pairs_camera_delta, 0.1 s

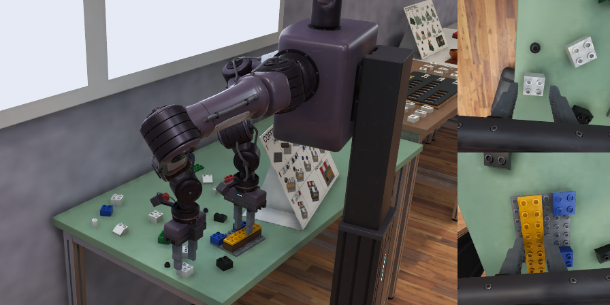R 41 203 1698, -3 92 40, -76 -28 59, 29. L -110 270 1561, -4 92 40, 59 -30 75, 45. Base. Camera 917, 4 -92 -40

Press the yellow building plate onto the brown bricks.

R: position x=+0 y=+0 z=-1 rotation rx=-0.1 ry=-0.1 rz=+0.1 grip=-18 | L: position x=+0 y=+0 z=+0 | base forward=+0 left=+0 turn_left=+0.0
